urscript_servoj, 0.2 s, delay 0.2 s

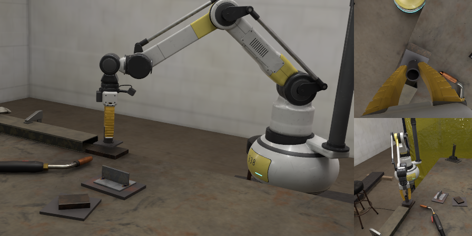R joints 17 50 124 0 90 -9, 674 -195 70, -1 1 -100, 14 99 0, 28. Torso joints 205. Camera 981 1266 518, -35 -90 -24, -94 35 7
servoj([0.2945, 0.8811, 2.1719, 0.0032, 1.5770, -0.1520])
rq_move(191)
set_torso([0.205])

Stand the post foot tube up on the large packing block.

servoj([0.2944, 0.9138, 2.2159, -0.0004, 1.5676, -0.1524])
rq_move(120)
